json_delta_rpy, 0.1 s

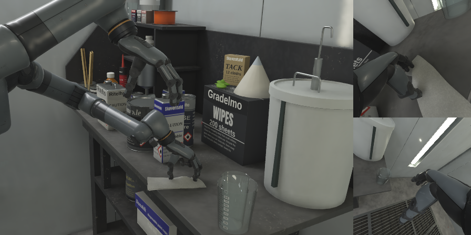R 593 36 402, 0 0 -100, 100 0 0, 96, tips 17 -13 122, 29 106 123, 6 107 125, -18 107 121. L 580 417 17, 1 0 -100, -97 -25 -1, 67, tips 16 -5 124, 27 -89 125, 6 -88 124, -13 -40 67. Camera 857 -715 598, -25 92 -30, 96 27 3

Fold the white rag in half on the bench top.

{"left": {"position": {"x": 0.5, "y": 0.2, "z": 0.0}, "rotation": {"roll": -0.1, "pitch": 0.0, "yaw": 0.4}, "grip": 0.86, "thumb": {"thumb_x": 0.1, "thumb_y": 2.4, "thumb_z": 0.0}, "index": {"index_x": 0.1, "index_y": -2.0, "index_z": 0.1}, "middle": {"middle_x": 0.0, "middle_y": -2.1, "middle_z": 0.1}}}
